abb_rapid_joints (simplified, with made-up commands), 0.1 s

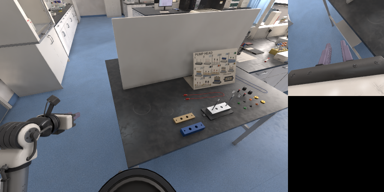R joints -111 54 63 133 -77 -82 1, 609 259 235, 75 -13 -64, -17 -99 0, 26. Torso joints 683. Base. Head -8 44. Camera 251 -11 659, 71 -10 -69, -14 -99 0
MoveAbsJ [-110.7,54.3,63.4,132.9,-77.1,-81.6,1.3], v10, fine, tool0;
g_MoveTo 26.1;
Set_torso [683.4];
Set_base [0.0,0.0,0.0];
Set_head [-7.9,44.0];

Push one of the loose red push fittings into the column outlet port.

Set_base [1.8,-38.8,-2.2];
